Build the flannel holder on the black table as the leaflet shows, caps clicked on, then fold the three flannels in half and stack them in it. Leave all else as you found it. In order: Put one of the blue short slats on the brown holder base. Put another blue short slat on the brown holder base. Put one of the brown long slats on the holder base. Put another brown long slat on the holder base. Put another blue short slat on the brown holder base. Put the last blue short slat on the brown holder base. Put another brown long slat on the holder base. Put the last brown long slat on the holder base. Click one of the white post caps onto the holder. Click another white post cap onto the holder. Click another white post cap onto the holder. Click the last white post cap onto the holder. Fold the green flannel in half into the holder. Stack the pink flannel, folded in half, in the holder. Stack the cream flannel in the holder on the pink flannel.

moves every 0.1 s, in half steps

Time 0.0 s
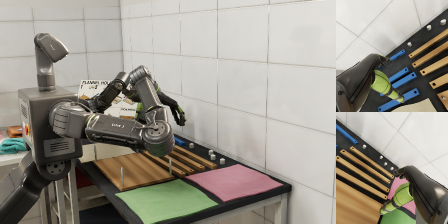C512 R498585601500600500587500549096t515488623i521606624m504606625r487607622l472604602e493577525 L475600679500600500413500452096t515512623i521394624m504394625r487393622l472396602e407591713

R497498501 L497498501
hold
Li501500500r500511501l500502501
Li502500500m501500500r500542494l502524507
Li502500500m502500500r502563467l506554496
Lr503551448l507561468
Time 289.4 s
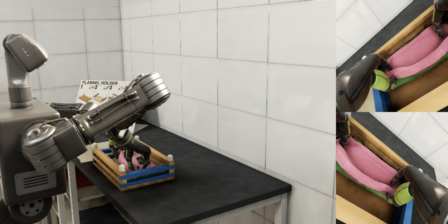C512 R471623583497600506584499554013t516527623i516567624m506544572r490540564l479539558e490539511 L449624625504600494407501462004t515465623i516436625m507456568r490459560l478460554e353578647

R491488495t500502500i500498500m500500497r500500497l501500497 L499488497i499498501l501501503
R490484494m500500497r500500497 L499486497i499498500m500500503r500500503
R491486492t500499501r500501498l500501499 L501490498t500501501l500500502
R494490494m500500499 L503496499
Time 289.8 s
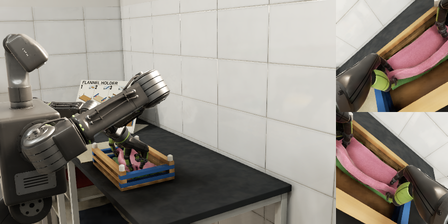C512 R470621582497600506584499554013t515527624i516567625m507544569r490541561l479540556e489537510 L450622626504600494407501462006t515466624i515434625m507457571r490459563l479460557e353577647

Rt500494501i500506501m500500502r500500502l500500502 Lm500500501r500500501l500500501
hold
Rm500500502l500500502 Lm500500501
Rm500500504r500500502l500500502
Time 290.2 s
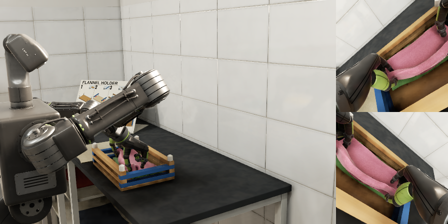C512 R470620583497600506584499554021t515522625i516572626m507544571r490541563l479540558e489537510 L450622626504600494407501462007t515467624i515434625m507457572r490459564l479461558e354577647

Rt500507500i500494500r500500503l500499502 Lt500496499i500504500
Rt500507500 Lt501491497i501508498m500500498r500500498l500500498
Ri500494500 Lt501489497i502510498m500500497r500500497
Rt500505500i500494500 Li501508498m500500497l501499498
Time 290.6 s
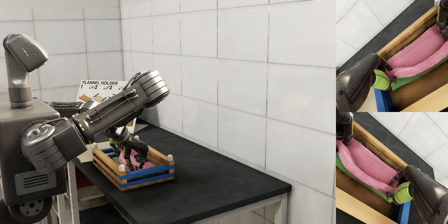C512 R470620583497600506584499554011t515529625i516566626m507544574r490541566l478539559e489537510 L450622626504600494407501462000t516461623i516439624m507457570r490459562l478460556e354577647

Rt500504500i500494500 Lm500500497r500500497l501499498
Rt500504500i500493500 Lt500493498i500507498m500500497l501499498
Rt499505500i500493500 Li501507498m500500497r500500497l500500498
Rt500505500i501493500 Lm500500497l500500498
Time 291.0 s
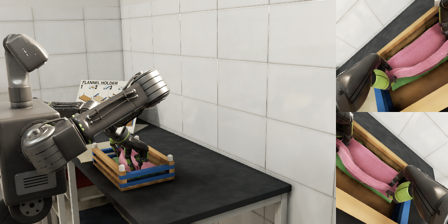C512 R470620583497600506584499554002t515534625i516558626m507544574r490541566l478539559e489537510 L450622626504600494407501462000t516460623i516439624m507456566r490459559l479460554e354577647

Rt500505500i501493500 Lt500492498m500500497r500499497l500500498
Rt500506500i501493499 Ll500499498
Rt500506499i501492498 Li501508498m500499498
Rt500508499i501492498 Lr499499499
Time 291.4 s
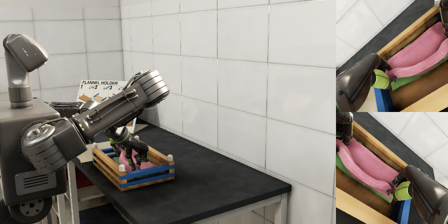C512 R470620583497600506584499554000t515536625i516554626m507544574r490541566l478539559e489537510 L450622626504600494407501462000t515460624i516439625m507456563r490458557l478459551e354577647

Rt500506498i501494498
Rt501510497i502490497m500500499r500500499l500501499 Lt501492497i502509497
Rt501516495i502486495m500500497r500500497l501500497 Lr500499499
Rt501518495i502486495l501501497
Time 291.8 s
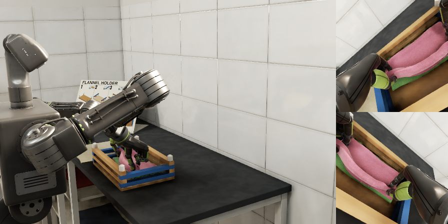C512 R470620583497600506584499554000t515536625i516553626m507544572r490541564l479539558e489537510 L450622626504600494407501462000t516460623i516440625m507455563r490457556l478459551e354577647

Rm500500497r500500497
Rt501516495m500500497r500500497l501500498
Rm500500497l500500498
Rm500500497r500500497l500500498
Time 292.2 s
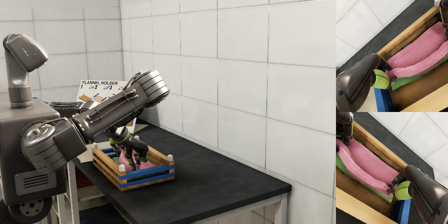C512 R470620583497600506584499554000t515537626i516554626m507544569r491540561l479540555e489537510 L450622626504600494407501462000t516460623i516440625m507455563r490457556l478459551e354577647

Rm500500497l500500498
Rm500500497r500500497l500501498
Rm500500497l500501498
Rm500500497r499501498l500501498
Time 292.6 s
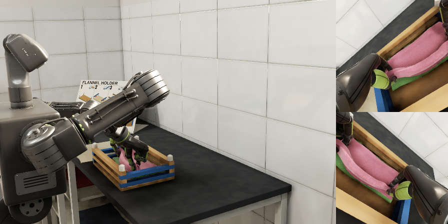C512 R470620583497600506584499554000t515537626i516554626m507544565r491540558l479541552e489537510 L450622626504600494407501462000t516460623i516440625m507455563r490457556l478459551e354577647

hold
Rt502522491i504479491m500501499l500501499 Lt501486494i502515495
Rt503527489i505474488r500501499 Lt502481492i503519493
R501494498m500501499 L499494497
R504488500t503527489i505474488r500501499 L501486498i503519492
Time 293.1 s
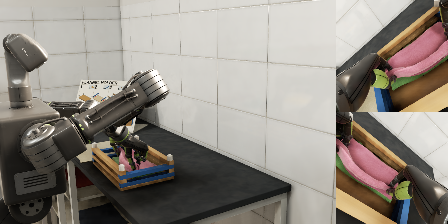C512 R470620583497600506584499554000t515538625i516553626m507545563r490542557l478542551e489537510 L450621626504600494407501462000t517459623i518441625m507455563r490457556l478459551e354577647

R508484502r500501499 L504480500t501481492i502519492
R512482503 L506478501
R516482505 L508476502
R517480506 L508476502
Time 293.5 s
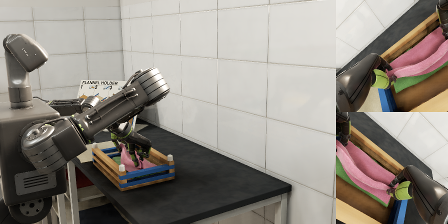C512 R473616584497600506584499554000t515538625i516553626m507545563r490543556l478542551e489535508 L451617627504600494407501462000t516459623i517441625m507455563r490457556l478459551e355577647

R519476507 L511474504
R519472507 L516470508
R520468510 L520466510
R522466511 L521466508
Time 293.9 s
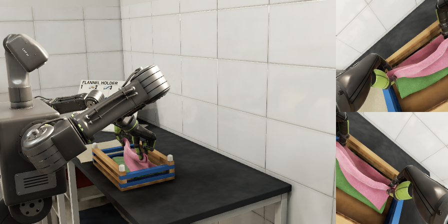C512 R477610587497600506584499554000t515538625i516553626m507545563r490543556l478542551e489533506 L455611629504600494407501462000t516459623i517441625m507455563r490457556l478459551e359577648

R516472508 L517472506
R506486501
R501494498 L501494498
hold
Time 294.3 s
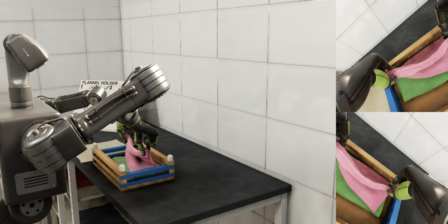C512 R479608588497600506584499554000t515538625i516553626m507545563r490543556l478542551e489532505 L457608630504600494407501462000t516459623i517441625m507455563r490457556l478459551e362577648

hold
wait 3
R494506494 L490506494
R490512489 L483512490
R487514487 L478516489
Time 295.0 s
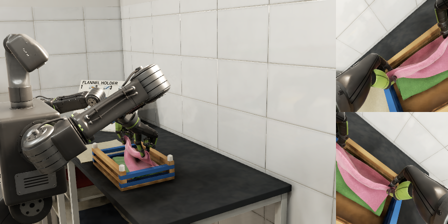C512 R478609587497600506584499554000t515538625i516553626m507545563r490543556l478542551e490533505 L455610629504600494407501462000t516459623i517441625m507455563r490457556l478459551e360577648

R487512487 L479516488
R487514487 L480516486
R488514488 L479514488
R487512490 L481514489
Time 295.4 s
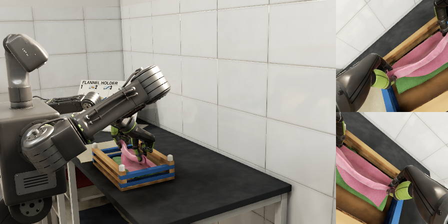C512 R475613585497600506584499554000t515538625i516553626m507545563r490543556l478542551e490534506 L451614626504600494407502462000t516459623i517441625m507455563r490457556l478459551e355576647

R486508492 L481512489
R486506492 L481510489
R487506490e494496506 L484510488
R489506491 L484510488
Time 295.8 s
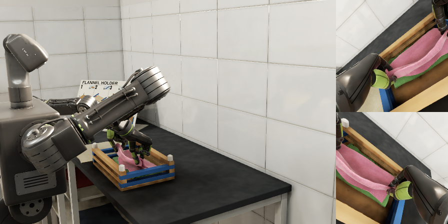C512 R473615583497600506584499554000t515538625i516553626m507545563r490543556l478542551e489534507 L447617624504600494408502462000t516459623i517441625m507455563r490457556l478459551e352576647

R488506493 L484508488
R491504495 L488504493
hold
hold
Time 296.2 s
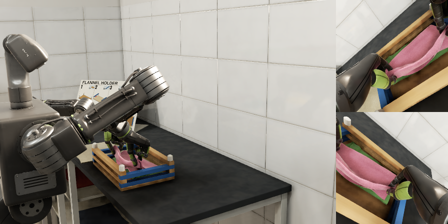C512 R471616582497600506584499554000t515538625i516553626m507545563r490543556l478542551e489534508 L445618623504600494407501462000t516459623i517441625m507455563r490457556l478459551e349575646

hold
hold
R499502497 L501506498
R499506497 L501514498
R499506497 L501512498
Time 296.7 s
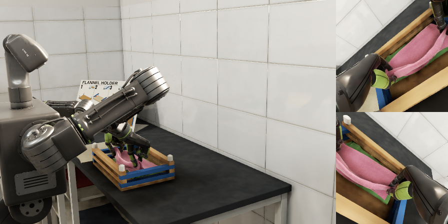C512 R471617582497600506584499554000t515538625i516553626m507545563r490543556l478542551e489535508 L445621623504600494407501462000t516459623i517441624m507455563r490457556l478459551e349576646

R499500497
hold
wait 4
R501498498
hold
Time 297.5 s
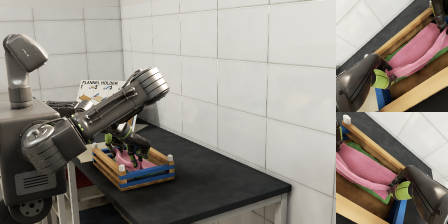C512 R471617582497600506584499554000t515538625i516553626m507545563r490543556l478542551e489535508 L445621623504600494407501462000t516459623i517441624m507455563r490457556l478459551e350576646

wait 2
L500496496t501484494i502516494m499500501r500500501
L502494492t500499498i500504498m499499503r500502503l500500502
R499498497502494501500 L505494484498504499500t499515501i499490501m499501509r500501505l501502507
R500498496503488502500 L507496476498508499500t499521501i499485501m500500507r500502505l500501505
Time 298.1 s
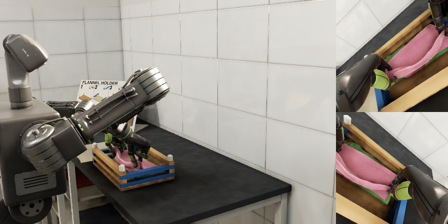C512 R471617582497600507583499555000t515538625i516553626m507545563r490543556l478542551e490535507 L446620622504600493407501463001t516463623i516439624m506456566r490459559l478459554e351576646

R500498496503486502500 L509498473496508500500t499521501i499485501m500500504r500501504l500501503
R500498496505488503500 L512498472496508500500t500511500i499492500m500500502r500500502l500500502
R499500497504488505500 L512496472496510500500t500503500i500499500m500500502r500500502
R499500497504486505500 L510496471496510500500i500501500m500501503r500500502
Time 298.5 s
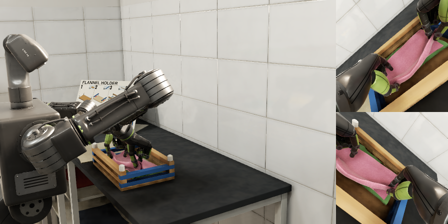C512 R471617582493599509578499563000t515538625i516553626m507545563r490543556l478542551e492536503 L448620616504599490405501469026t515482624i515425625m506456572r490459563l478460558e354578647

R501498498503486502500 L510496471495510497500m500500502r500500502l500500501
R501498498503488502500 L509496473497510498500m500500502r500500502
R499498497503492502500 Le505496503
L501498494l501501501
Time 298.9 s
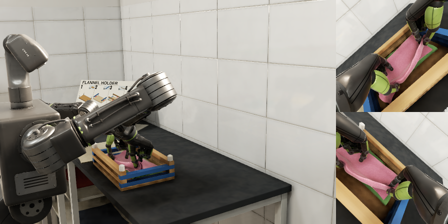C512 R471617582491599511572499569000t515538625i516553626m507545563r490543556l478542551e494537500 L451620612504599487403501476025t515481624i515425625m506456574r490459565l478460559e357579647

L499498497498500499500
L499498497
hold
hold
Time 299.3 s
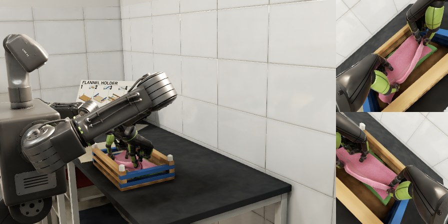C512 R471617582491599511572499570000t515538625i516553626m507545563r490543556l478542551e494537500 L451620612504599486403501476025t515481624i515425625m506456574r490459566l479461560e357578647

L496500491t500495500i500505500
L492502486
L493500489t500495500i500505500
L497498493t500496500i500505500
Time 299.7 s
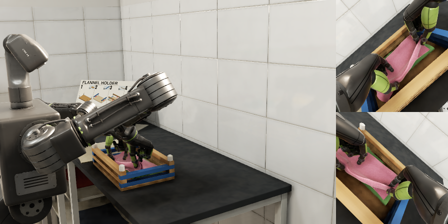C512 R471617582491599511572499570000t515538625i516553626m507545563r490543556l478542551e494537500 L450620610504599486403501476018t515476624i515430626m506456574r490459566l479461560e356579647

L499498497t500496500i500505500
Lt500496500i500506500
Lt500496500i500506500
Lt500496500i500506500
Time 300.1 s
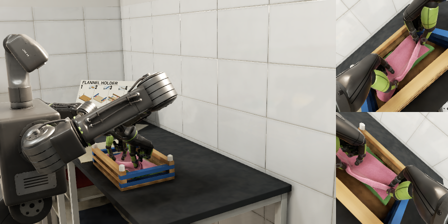C512 R472617582491599511572499570000t515538625i516553626m507545563r490543556l478542551e494537500 L450621610504599486403501476010t515472624i515437626m506456574r490459566l479461560e356579647

Lt500496500i500506500
Lt500496500i501506500
Lt500495500i501506500
Lt500495500i501506500
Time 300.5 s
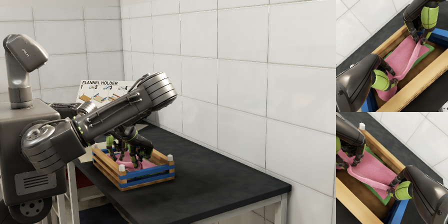C512 R472617582491599511572499570000t515538625i516553626m507545563r490543556l478542551e494537500 L450621610504599486403501476001t515466625i516444626m506456574r490459566l479461560e356579647

Lt500495500i501506499
Lt500495500i501507499
Lt500494500i501506498
Lt500493499
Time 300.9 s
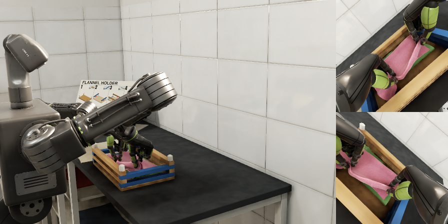C512 R472617582491599511572499570000t515538625i516553626m507545563r490543556l478542551e494537500 L450621610504599486403501476000t515465626i517448626m506456574r490459566l479461560e356579647

Lt500495499i500504499
Lt500487497i501509497m500500499r500500499l500500499
Lt501483495i502513495m500500497r500500497l500500497
Lt502482494i503515494l501500497
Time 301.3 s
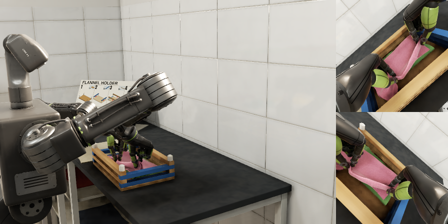C512 R472617582491599511572499570000t515538625i516553626m507545563r490543556l478542551e494537500 L450621610504599486403501476000t515464626i517449625m506456573r490460564l479461558e356579647

Lm500500497r500500497
Lm500500497r500500497l501499497
Lm500500497
Lt500480493i497517492m500500497r500500497l500500498
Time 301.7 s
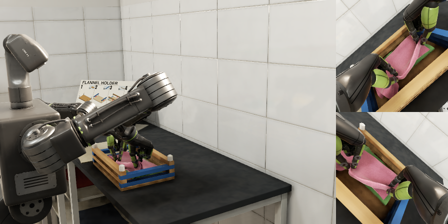C512 R472617582491599511572499570000t515538625i516553626m507545563r490543556l478542551e494537500 L450621610504599486403501476000t517463626i523450626m506456569r490460561l479460555e356579647

Lt501473489i498523488m500500497r500500497l500500498
Lt502472489i500525488m500500497l500500498
R499494497 L501494498t504473489m500500497r500499498l500499498
R499492497 L502488501m500500497
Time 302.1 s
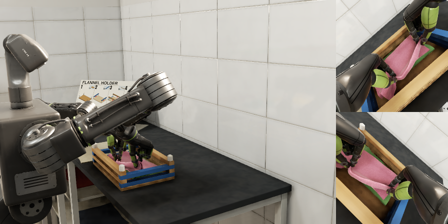C512 R472617582491599511572499570000t515538625i516553626m507545563r490543556l478542551e494537499 L450620610504599486403501476000t513462625i517450625m506456565r490459558l479460552e357579647

R501492498 L502486501r500499499l500499499
R501490498 L503486502m500499498r499499499l500499499
R503484499 L509482505
R506480501 L512476507r499499499l500499499
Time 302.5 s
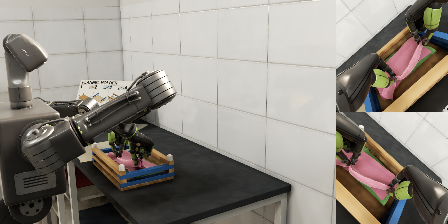C512 R472615583491599511572499570000t515538625i516553626m507545563r490543556l478542551e494536499 L451617611504599486403501476000t513462625i517450625m506455563r490458557l478459551e357578648

R506478501 L513472506r500499499
R506478501 L513472506
R506478501 L513474506
R506480501 L511476504
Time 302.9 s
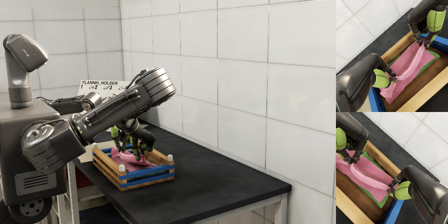C512 R474610583491599511572499570000t515538625i516553626m507545563r490543556l478542551e493534497 L454611613504599486403501476000t513462625i517450625m506455563r490458556l478458551e361578648

L508484502r500499500
hold
R499498497
hold
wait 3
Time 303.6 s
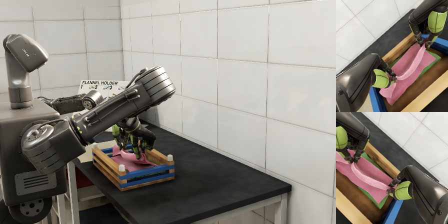C512 R474610584491599511572499570000t515538625i516553626m507545563r490543556l478542551e493533497 L455610614504599486403501476000t513462625i517450625m506455563r490457556l478458551e362577648

R504486500 L505484503
R511476502 L511472509
R514470504500500500500 L513466510
R514470504 L512466507
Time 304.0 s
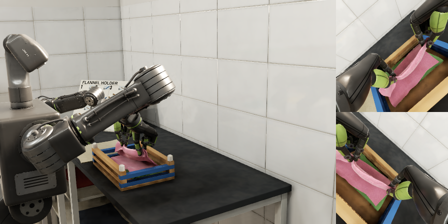C512 R476606585491599511572499569000t515538625i516553626m507545563r490543556l478542551e493532496 L457606615504599486403501476000t513462625i517450625m506455563r490457556l478458551e364577649

R513472506 L514466508
R511472504e492484498 L513468510
R511470504 L513468510
R511470504 L512468507
